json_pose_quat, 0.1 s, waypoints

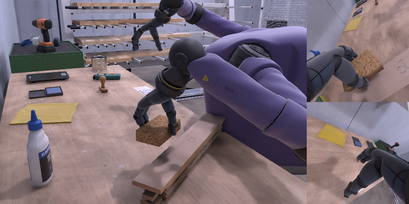R 478 52 235, 0 0 -100, 100 0 0, 83, tips 17 -11 104, 26 92 107, 7 92 107. L 262 496 113, -11 -7 -99, -98 16 10, 57, tips 17 -4 106, 26 -77 107, 7 -77 107. Camera 45 1075 389, 35 -88 -32, -93 -37 0
{"right": {"position": [0.478, 0.052, 0.235], "rotation": [0.000, 0.707, 0.707, -0.001], "gripper": 0.083, "thumb": [0.017, -0.011, 0.104], "index": [0.026, 0.092, 0.107], "middle": [0.007, 0.092, 0.107]}, "left": {"position": [0.262, 0.496, 0.113], "rotation": [0.066, 0.649, -0.758, -0.009], "gripper": 0.057, "thumb": [0.017, -0.004, 0.106], "index": [0.026, -0.077, 0.107], "middle": [0.007, -0.077, 0.107]}}

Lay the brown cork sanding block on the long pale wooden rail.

{"right": {"position": [0.478, 0.052, 0.234]}, "left": {"position": [0.239, 0.508, 0.110], "rotation": [0.067, 0.641, -0.765, -0.009], "gripper": 0.042, "thumb": [0.018, -0.023, 0.105], "index": [0.026, -0.062, 0.105], "middle": [0.007, -0.069, 0.106]}}
